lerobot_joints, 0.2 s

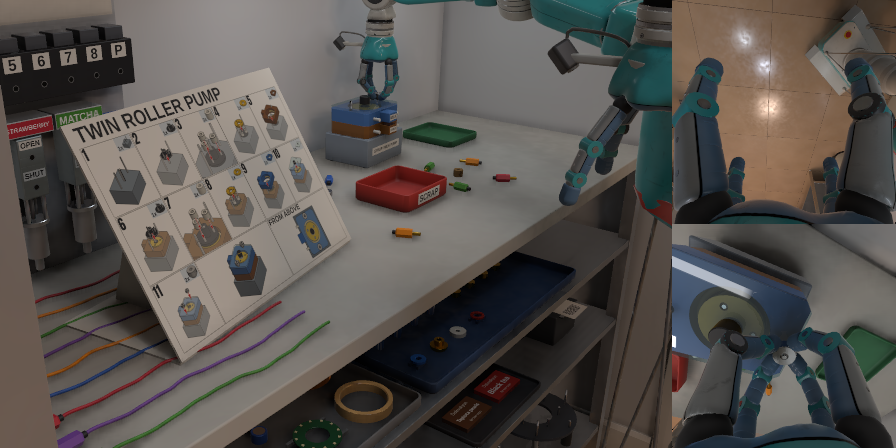R joints 90 88 -112 42 122 -83 127, 402 -735 129, -1 0 -100, -95 -32 1, 13, tips 0 -13 120, 13 0 120, 0 13 121, -13 0 121. L joints 88 69 -50 105 -72 112 -30, 418 280 265, 0 0 -100, 0 -100 0, 126, tips 0 73 123, 73 0 123, 0 -73 123, -73 0 123. Torso joints 408. Base. Camera 808 845 484, -18 -91 -37, -98 19 1
{"right_j1.pos": 89.6, "right_j2.pos": 88.3, "right_j3.pos": -111.6, "right_j4.pos": 42.0, "right_j5.pos": 122.3, "right_j6.pos": -83.1, "right_j7.pos": 127.2, "right_grip.pos": 10, "right_thumb_x.pos": 0.0, "right_thumb_y.pos": -12.7, "right_thumb_z.pos": 120.4, "right_index_x.pos": 13.1, "right_index_y.pos": 0.0, "right_index_z.pos": 120.3, "right_middle_x.pos": 0.0, "right_middle_y.pos": 13.2, "right_middle_z.pos": 120.6, "right_ring_x.pos": -12.8, "right_ring_y.pos": 0.0, "right_ring_z.pos": 120.7, "left_j1.pos": 87.7, "left_j2.pos": 69.0, "left_j3.pos": -49.6, "left_j4.pos": 104.6, "left_j5.pos": -71.8, "left_j6.pos": 111.9, "left_j7.pos": -29.8, "left_grip.pos": 100, "left_thumb_x.pos": 0.0, "left_thumb_y.pos": 72.7, "left_thumb_z.pos": 123.1, "left_index_x.pos": 72.8, "left_index_y.pos": 0.0, "left_index_z.pos": 123.1, "left_middle_x.pos": 0.0, "left_middle_y.pos": -72.8, "left_middle_z.pos": 123.1, "left_ring_x.pos": -72.8, "left_ring_y.pos": 0.0, "left_ring_z.pos": 123.1, "t1.pos": 407.9, "forward.pos": 0.0, "left.pos": 0.0, "turn_left.pos": 0.0}

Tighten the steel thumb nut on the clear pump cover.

{"right_j1.pos": 89.3, "right_j2.pos": 88.0, "right_j3.pos": -111.6, "right_j4.pos": 41.3, "right_j5.pos": 122.4, "right_j6.pos": -83.1, "right_j7.pos": 126.8, "right_grip.pos": 9, "right_thumb_x.pos": 0.0, "right_thumb_y.pos": -14.3, "right_thumb_z.pos": 120.4, "right_index_x.pos": 13.7, "right_index_y.pos": 0.0, "right_index_z.pos": 120.9, "right_middle_x.pos": 0.0, "right_middle_y.pos": 13.7, "right_middle_z.pos": 121.2, "right_ring_x.pos": -13.3, "right_ring_y.pos": 0.0, "right_ring_z.pos": 121.3, "left_j1.pos": 87.8, "left_j2.pos": 68.9, "left_j3.pos": -49.7, "left_j4.pos": 104.5, "left_j5.pos": -71.8, "left_j6.pos": 111.9, "left_j7.pos": -29.8, "left_grip.pos": 100, "left_thumb_x.pos": 0.0, "left_thumb_y.pos": 72.7, "left_thumb_z.pos": 123.1, "left_index_x.pos": 72.8, "left_index_y.pos": 0.0, "left_index_z.pos": 123.1, "left_middle_x.pos": 0.0, "left_middle_y.pos": -72.8, "left_middle_z.pos": 123.1, "left_ring_x.pos": -72.8, "left_ring_y.pos": 0.0, "left_ring_z.pos": 123.1, "t1.pos": 407.9, "forward.pos": 0.0, "left.pos": 0.0, "turn_left.pos": 0.0}
